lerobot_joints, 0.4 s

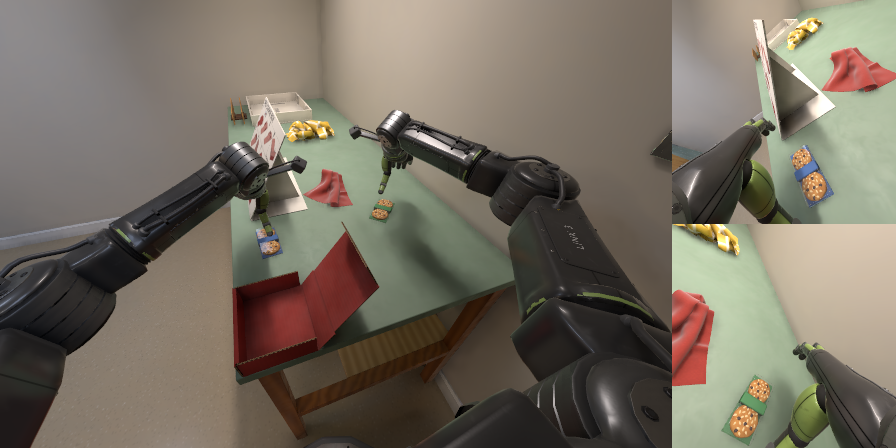R joints 90 49 -86 66 54 -79 68, 634 -446 979, 0 0 -100, 67 -74 0, 96, tips 15 -37 107, 21 130 107, 4 130 108, -13 131 105, -31 125 84. L joints 84 1 -75 65 45 -83 61, 616 -59 979, 0 0 -100, -100 0 0, 96, tips 15 36 106, 21 -130 107, 4 -131 108, -12 -131 105, -30 -123 86. Torso joints 395. Base. Camera 101 -36 1372, 69 -30 -66, -40 -92 0
{"right_j1.pos": 90.1, "right_j2.pos": 48.7, "right_j3.pos": -85.5, "right_j4.pos": 66.1, "right_j5.pos": 54.2, "right_j6.pos": -78.9, "right_j7.pos": 67.5, "right_grip.pos": 100, "right_thumb_x.pos": 14.9, "right_thumb_y.pos": -36.7, "right_thumb_z.pos": 106.5, "right_index_x.pos": 20.8, "right_index_y.pos": 129.8, "right_index_z.pos": 106.9, "right_middle_x.pos": 4.0, "right_middle_y.pos": 130.4, "right_middle_z.pos": 107.9, "right_ring_x.pos": -12.5, "right_ring_y.pos": 131.0, "right_ring_z.pos": 104.6, "right_little_x.pos": -30.6, "right_little_y.pos": 124.9, "right_little_z.pos": 83.5, "left_j1.pos": 83.6, "left_j2.pos": 0.9, "left_j3.pos": -74.6, "left_j4.pos": 65.2, "left_j5.pos": 45.0, "left_j6.pos": -82.5, "left_j7.pos": 61.0, "left_grip.pos": 100, "left_thumb_x.pos": 14.9, "left_thumb_y.pos": 36.2, "left_thumb_z.pos": 106.3, "left_index_x.pos": 21.3, "left_index_y.pos": -129.8, "left_index_z.pos": 107.1, "left_middle_x.pos": 4.0, "left_middle_y.pos": -130.6, "left_middle_z.pos": 108.2, "left_ring_x.pos": -12.3, "left_ring_y.pos": -131.1, "left_ring_z.pos": 104.6, "left_little_x.pos": -30.2, "left_little_y.pos": -122.8, "left_little_z.pos": 86.1, "t1.pos": 395.4, "forward.pos": 0.0, "left.pos": 0.0, "turn_left.pos": 0.0}

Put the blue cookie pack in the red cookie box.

{"right_j1.pos": 88.3, "right_j2.pos": 47.9, "right_j3.pos": -85.6, "right_j4.pos": 65.0, "right_j5.pos": 53.5, "right_j6.pos": -77.2, "right_j7.pos": 68.3, "right_grip.pos": 100, "right_thumb_x.pos": 14.8, "right_thumb_y.pos": -32.6, "right_thumb_z.pos": 109.5, "right_index_x.pos": 20.8, "right_index_y.pos": 127.7, "right_index_z.pos": 109.0, "right_middle_x.pos": 4.0, "right_middle_y.pos": 129.4, "right_middle_z.pos": 108.9, "right_ring_x.pos": -12.5, "right_ring_y.pos": 127.9, "right_ring_z.pos": 106.6, "right_little_x.pos": -29.6, "right_little_y.pos": 122.9, "right_little_z.pos": 85.6, "left_j1.pos": 82.2, "left_j2.pos": -0.3, "left_j3.pos": -75.2, "left_j4.pos": 62.0, "left_j5.pos": 43.9, "left_j6.pos": -79.9, "left_j7.pos": 60.3, "left_grip.pos": 100, "left_thumb_x.pos": 15.0, "left_thumb_y.pos": 32.1, "left_thumb_z.pos": 109.4, "left_index_x.pos": 21.3, "left_index_y.pos": -126.7, "left_index_z.pos": 109.2, "left_middle_x.pos": 4.0, "left_middle_y.pos": -128.5, "left_middle_z.pos": 109.3, "left_ring_x.pos": -12.3, "left_ring_y.pos": -128.1, "left_ring_z.pos": 106.6, "left_little_x.pos": -30.2, "left_little_y.pos": -122.8, "left_little_z.pos": 85.1, "t1.pos": 395.4, "forward.pos": 0.0, "left.pos": 0.0, "turn_left.pos": 0.0}
